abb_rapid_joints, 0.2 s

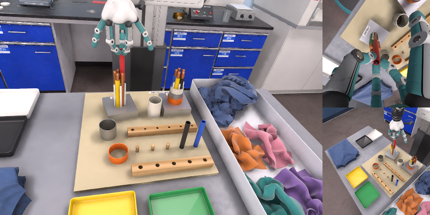R joints 23 14 142 5 24 -18, 367 -120 262, 2 3 -100, 99 -17 2, 10, tips 0 -13 146, 92 -30 144, 8 11 146, -8 11 146, -89 -29 145. Torso joints 884. Camera 995 -156 548, -74 23 -63, 21 97 11
MoveAbsJ [23.0,13.6,141.6,4.9,24.1,-17.5], vmax, fine, tool0;
g_MoveTo 10.3;
Set_thumb [0.0,-12.6,146.2];
Set_index [91.9,-30.3,144.3];
Set_middle [8.1,11.2,146.0];
Set_ring [-7.7,10.5,145.8];
Set_little [-89.5,-29.4,145.3];
Set_torso [883.7];

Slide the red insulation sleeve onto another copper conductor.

MoveAbsJ [23.0,14.5,141.6,5.0,23.3,-17.8], vmax, fine, tool0;
g_MoveTo 0.0;
Set_thumb [1.0,-3.4,141.0];
Set_index [91.6,-30.3,144.4];
Set_middle [2.5,2.9,140.7];
Set_ring [-1.9,3.1,140.8];
Set_little [-89.3,-29.4,145.4];
